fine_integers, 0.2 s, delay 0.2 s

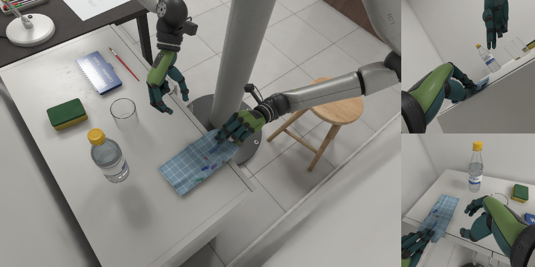R 482 138 107, -6 57 -82, 99 -10 -14, 40, tips 15 19 124, 24 74 126, 6 75 126, -9 40 66, -21 39 60. L 431 272 25, 86 -9 -50, -49 7 -87, 0, tips 15 -37 125, 24 -48 125, 8 -49 127, -10 -40 60, -21 -40 55. Camera 749 451 684, -38 -31 -87, -71 70 6
48156,13786,10701,-19624,-17030,-4682,4037,1459,1906,12422,2384,7432,12555,630,7454,12568,-949,4017,6582,-2138,3895,5976,43149,27162,2464,-14950,16884,-9665,0,1546,-3665,12520,2447,-4764,12488,824,-4902,12663,-982,-4010,6050,-2086,-4009,5480

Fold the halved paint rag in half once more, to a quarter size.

48189,13768,10678,-19625,-17030,-4681,4055,1467,1892,12424,2378,7349,12572,550,7454,12533,-953,3985,6511,-2107,3890,5940,45109,26922,5534,-16732,18908,-7475,0,1680,-5417,11922,2101,-4118,12240,562,-3980,12180,-974,-4149,5677,-2107,-4043,5219
